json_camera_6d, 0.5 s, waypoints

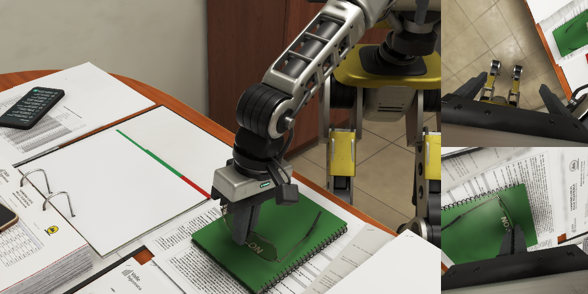R 34 132 768, -12 86 50, -79 23 -57, 4. L 372 -202 787, 0 82 57, -100 -4 5, 110. Camera 1337, 0 -82 -57
{"right": {"position": [0.034, 0.132, 0.768], "rotation": [0.604, 0.463, -0.649, -0.788, 0.226, -0.572], "gripper": 0.004}, "left": {"position": [0.372, -0.202, 0.787], "rotation": [-0.065, 0.569, -0.820, -0.998, -0.038, 0.053], "gripper": 0.110}}

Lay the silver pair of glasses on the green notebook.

{"right": {"position": [0.035, 0.137, 0.770], "rotation": [0.607, 0.455, -0.651, -0.787, 0.233, -0.571], "gripper": 0.005}, "left": {"position": [0.372, -0.202, 0.787], "rotation": [-0.066, 0.569, -0.820, -0.998, -0.038, 0.053], "gripper": 0.110}}
